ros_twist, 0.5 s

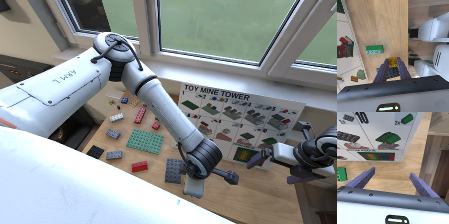R 398 -272 67, 0 0 -100, 0 -100 0, 128. L 266 -5 45, 0 0 -100, -99 -16 0, 31. Base. Head 22 52. Camera 139 28 596, 57 23 -79, 38 -93 0

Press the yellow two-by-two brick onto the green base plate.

right_twist: {linear: {x: 0.000, y: 0.000, z: 0.000}, angular: {x: 0.00, y: 0.00, z: 0.00}}
right_gripper: {position: 0.128}
left_twist: {linear: {x: 0.086, y: 0.190, z: 0.040}, angular: {x: -0.01, y: 0.00, z: -0.02}}
left_gripper: {position: 0.019}
cmd_vel: {linear: {x: 0.000, y: 0.000}, angular: {z: 0.000}}
head: {pan: 0.00, tilt: 0.00}
